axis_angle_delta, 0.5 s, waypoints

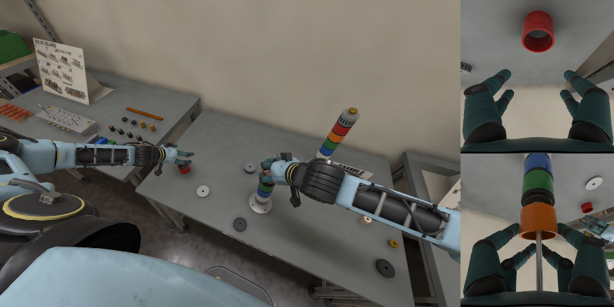R 462 43 259, 52 46 -72, -67 75 0, 49, tips 19 -31 130, 19 34 131, -19 5 130, -19 -6 130. L 478 430 111, 69 -7 -72, 9 100 0, 80, tips 18 48 131, 19 -48 131, -19 -48 131, -19 48 131. Base. Camera 123 33 714, 57 26 -78, 41 -91 0

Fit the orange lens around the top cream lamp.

right position: -0.1 0.0 -1.2; rotation: -0.92 0.20 0.33 0.1; gripper: 3.4; thumb: 0.0 1.2 -0.2; index: 0.0 -2.2 -0.5; middle: 0.0 -1.8 -1.0; ring: 0.0 1.8 -1.0
left gripper: 8.1; thumb: 0.0 0.0 0.0; index: 0.0 0.0 0.0; middle: 0.0 0.1 0.0; ring: 0.0 0.0 0.0
base: 0.0 0.0 0.0
